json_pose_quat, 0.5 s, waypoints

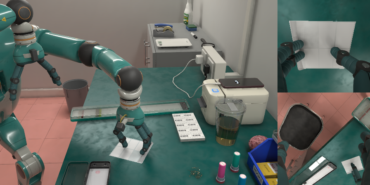R 431 82 951, 0 0 -100, 0 100 0, 126, tips 0 -75 146, 12 74 147, -12 74 147. L 694 238 775, -3 0 -100, -93 -36 3, 48, tips 0 21 146, 12 -44 146, -12 -43 147. Camera 1207 -230 1310, -63 63 -45, 71 70 -2
{"right": {"position": [0.431, 0.082, 0.951], "rotation": [0.001, 0.000, 1.000, 0.000], "gripper": 0.126, "thumb": [0.000, -0.075, 0.146], "index": [0.012, 0.074, 0.147], "middle": [-0.012, 0.074, 0.147]}, "left": {"position": [0.694, 0.238, 0.775], "rotation": [0.008, 0.823, -0.568, -0.012], "gripper": 0.048, "thumb": [0.000, 0.021, 0.146], "index": [0.012, -0.044, 0.146], "middle": [-0.012, -0.043, 0.147]}}

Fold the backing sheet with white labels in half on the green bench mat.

{"right": {"position": [0.432, 0.082, 0.951]}, "left": {"position": [0.682, 0.232, 0.846], "rotation": [0.013, 0.823, -0.568, -0.014], "gripper": 0.125, "thumb": [0.000, 0.075, 0.146], "index": [0.012, -0.074, 0.147], "middle": [-0.012, -0.071, 0.147]}}
